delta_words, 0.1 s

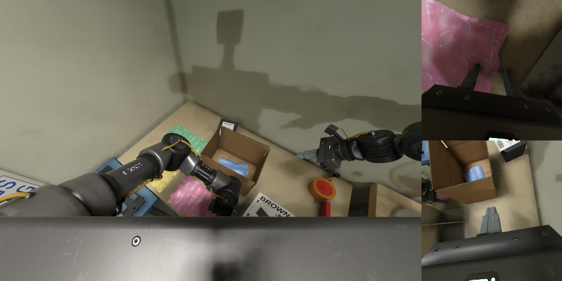R 364 505 267, -50 82 29, 50 0 86, 0. L 45 767 86, 0 100 0, 87 0 -49, 50. Base. Head 0 56. Camera 784, 0 83 56, 100 0 0

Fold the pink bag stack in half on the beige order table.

R right 0 open 1 L down 1 close 40 B500500500 E501500
